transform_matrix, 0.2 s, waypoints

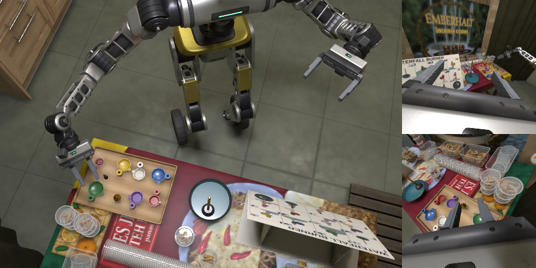R 413 -553 880, 77 19 -61, 23 -97 -1, 38. L 398 200 1128, 52 -84 -13, -85 -51 -13, 110. Camera 821 -287 2070, -36 10 -93, 26 97 0
right matrix: 0.598 0.232 0.768 0.413 0.134 -0.973 0.189 -0.553 0.790 -0.011 -0.612 0.880; gripper: 0.038
left matrix: -0.048 -0.850 0.524 0.398 -0.176 -0.509 -0.842 0.200 0.983 -0.132 -0.125 1.128; gripper: 0.110

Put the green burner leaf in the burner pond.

right matrix: 0.637 0.206 0.743 0.403 0.129 -0.979 0.161 -0.578 0.760 -0.007 -0.650 0.836; gripper: 0.034
left matrix: -0.048 -0.850 0.525 0.398 -0.176 -0.510 -0.842 0.199 0.983 -0.132 -0.125 1.128
